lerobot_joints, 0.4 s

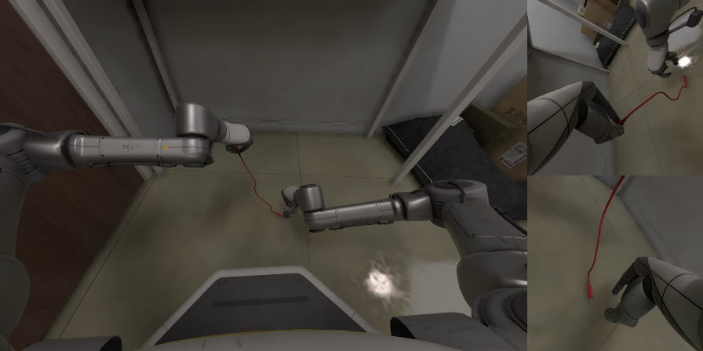R joints 49 49 -89 116 13 -64 75, 544 -141 77, 0 -15 -99, 93 37 -5, 17, tips 15 26 134, 16 72 135, 7 47 80, -11 43 71. L joints 72 55 -77 125 41 -53 17, 626 58 337, 48 14 -87, -28 96 0, 0, tips 17 -39 134, 17 -60 136, 7 -49 68, -11 -47 60. Torso joints 55. Base. Head -3 48. Camera 132 -4 752, 67 -3 -75, -5 -100 0
{"right_j1.pos": 48.5, "right_j2.pos": 49.4, "right_j3.pos": -89.4, "right_j4.pos": 115.8, "right_j5.pos": 12.7, "right_j6.pos": -63.7, "right_j7.pos": 75.3, "right_grip.pos": 17, "right_thumb_x.pos": 14.5, "right_thumb_y.pos": 25.9, "right_thumb_z.pos": 134.2, "right_index_x.pos": 16.2, "right_index_y.pos": 71.9, "right_index_z.pos": 135.5, "right_middle_x.pos": 6.7, "right_middle_y.pos": 47.1, "right_middle_z.pos": 79.7, "right_ring_x.pos": -10.9, "right_ring_y.pos": 43.1, "right_ring_z.pos": 71.0, "left_j1.pos": 71.8, "left_j2.pos": 54.6, "left_j3.pos": -76.6, "left_j4.pos": 125.1, "left_j5.pos": 41.2, "left_j6.pos": -53.4, "left_j7.pos": 16.9, "left_grip.pos": 0, "left_thumb_x.pos": 16.7, "left_thumb_y.pos": -39.2, "left_thumb_z.pos": 134.3, "left_index_x.pos": 17.3, "left_index_y.pos": -60.4, "left_index_z.pos": 135.8, "left_middle_x.pos": 7.1, "left_middle_y.pos": -49.2, "left_middle_z.pos": 67.8, "left_ring_x.pos": -10.8, "left_ring_y.pos": -47.2, "left_ring_z.pos": 60.4, "t1.pos": 55.2, "forward.pos": 0.0, "left.pos": 0.0, "turn_left.pos": 0.0, "pan.pos": -3.0, "tilt.pos": 48.0}

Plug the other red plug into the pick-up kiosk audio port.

{"right_j1.pos": 46.7, "right_j2.pos": 40.9, "right_j3.pos": -87.1, "right_j4.pos": 112.8, "right_j5.pos": 12.0, "right_j6.pos": -80.9, "right_j7.pos": 85.2, "right_grip.pos": 15, "right_thumb_x.pos": 14.6, "right_thumb_y.pos": 28.3, "right_thumb_z.pos": 134.3, "right_index_x.pos": 16.2, "right_index_y.pos": 73.1, "right_index_z.pos": 135.6, "right_middle_x.pos": 6.6, "right_middle_y.pos": 47.0, "right_middle_z.pos": 79.7, "right_ring_x.pos": -10.9, "right_ring_y.pos": 43.8, "right_ring_z.pos": 71.4, "left_j1.pos": 71.8, "left_j2.pos": 54.6, "left_j3.pos": -76.6, "left_j4.pos": 125.1, "left_j5.pos": 41.2, "left_j6.pos": -53.4, "left_j7.pos": 16.9, "left_grip.pos": 0, "left_thumb_x.pos": 19.6, "left_thumb_y.pos": -48.2, "left_thumb_z.pos": 131.9, "left_index_x.pos": 18.5, "left_index_y.pos": -51.4, "left_index_z.pos": 132.8, "left_middle_x.pos": 7.0, "left_middle_y.pos": -48.8, "left_middle_z.pos": 67.3, "left_ring_x.pos": -10.8, "left_ring_y.pos": -47.1, "left_ring_z.pos": 60.4, "t1.pos": 55.2, "forward.pos": -0.2, "left.pos": 0.0, "turn_left.pos": 0.0, "pan.pos": -3.0, "tilt.pos": 48.0}
